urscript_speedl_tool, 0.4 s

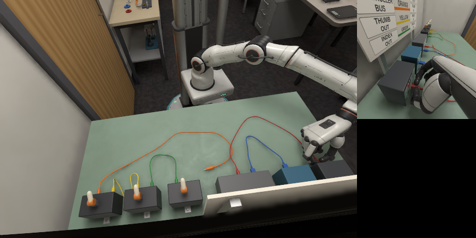R 490 713 239, 4 86 -51, -100 0 -7, 0, tips 23 52 155, 29 78 158, 9 64 89, -14 61 79, -31 59 72. Base. Camera 748, -8 82 56, 100 9 0

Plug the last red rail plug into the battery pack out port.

speedl(in_tool([0.000, 0.000, 0.000, 0.00, 0.00, 0.00]), a=5)
rq_move(248)
set_thumb([0.001, -0.011, 0.000])
set_index([0.003, 0.012, 0.000])
set_middle([0.000, 0.000, 0.003])
set_ring([0.000, -0.001, 0.004])
set_little([-0.002, 0.000, 0.002])
set_base([0.000, 0.000, 0.000])
